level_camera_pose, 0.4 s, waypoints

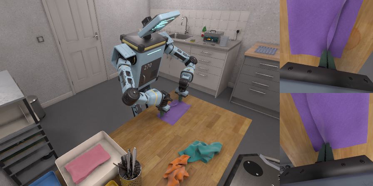R 150 875 996, -5 100 5, 72 7 -69, 2. L 349 873 1195, -5 100 5, -71 -7 70, 2. Base. Camera 1651, -2 54 84, 100 4 0
R537719499495600505572507431002 L587718549495600505429493570002 B500500500

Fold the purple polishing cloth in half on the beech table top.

R544707493496600504572505430000 L593708544496600504429494570000
